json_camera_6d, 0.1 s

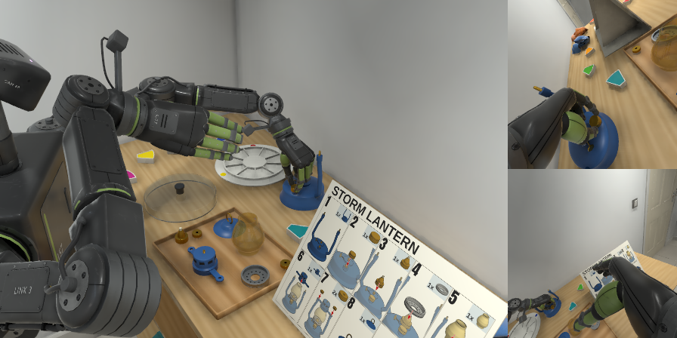R -82 -69 907, 30 11 95, 94 15 -32, 96, tips 15 -12 123, 21 106 124, 4 106 125, -13 107 122, -28 104 102. L 109 43 1451, 2 85 52, -71 -36 61, 6, tips 7 -32 124, 24 -63 126, 7 -44 73, -9 -40 65, -21 -40 59. Base. Camera 870, -2 -85 -53
{"right": {"position": [-0.082, -0.069, 0.907], "rotation": [0.178, -0.982, 0.056, 0.937, 0.152, -0.316], "gripper": 0.096, "thumb": [0.015, -0.012, 0.123], "index": [0.021, 0.106, 0.124], "middle": [0.004, 0.106, 0.125], "ring": [-0.013, 0.107, 0.122], "little": [-0.028, 0.104, 0.102]}, "left": {"position": [0.109, 0.043, 1.451], "rotation": [-0.707, 0.382, -0.596, -0.707, -0.360, 0.608], "gripper": 0.006, "thumb": [0.007, -0.032, 0.124], "index": [0.024, -0.063, 0.126], "middle": [0.007, -0.044, 0.073], "ring": [-0.009, -0.040, 0.065], "little": [-0.021, -0.040, 0.059]}, "base": [0.000, 0.000, 0.000]}

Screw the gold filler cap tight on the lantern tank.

{"right": {"position": [-0.081, -0.069, 0.907], "rotation": [0.180, -0.982, 0.055, 0.937, 0.154, -0.315], "gripper": 0.096, "thumb": [0.015, -0.012, 0.123], "index": [0.021, 0.106, 0.124], "middle": [0.004, 0.106, 0.125], "ring": [-0.013, 0.107, 0.122], "little": [-0.028, 0.104, 0.102]}, "left": {"position": [0.110, 0.043, 1.451], "rotation": [-0.707, 0.381, -0.595, -0.707, -0.360, 0.609], "gripper": 0.000, "thumb": [0.006, -0.043, 0.122], "index": [0.026, -0.052, 0.124], "middle": [0.007, -0.044, 0.073], "ring": [-0.009, -0.040, 0.065], "little": [-0.020, -0.040, 0.058]}, "base": [0.000, 0.000, 0.000]}
